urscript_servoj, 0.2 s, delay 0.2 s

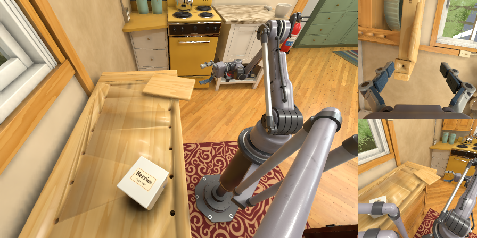R joints 52 60 151 83 112 -8, 435 -195 34, 50 86 -11, -4 14 99, 106. Camera 51 422 497, 43 -48 -76, -75 -66 0
servoj([0.8999, 1.0465, 2.6344, 1.4563, 1.9462, -0.1481])
rq_move(0)

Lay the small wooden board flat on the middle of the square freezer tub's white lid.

servoj([0.8969, 1.1989, 2.6945, 1.5722, 1.9717, -0.0032])
